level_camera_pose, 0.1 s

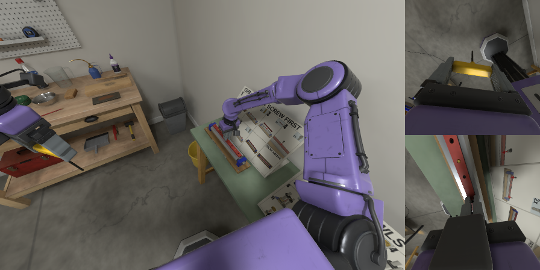R 135 599 494, 0 100 0, 92 0 38, 8. L -360 277 189, 0 100 0, 97 0 -26, 83. Base. Camera 689, 0 76 65, 100 0 0
R534650373500600500592500538008 L410569297500600500597500474083 B500500500

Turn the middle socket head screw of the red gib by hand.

R534650373500600500598500479000 L410569297500600500597500474073
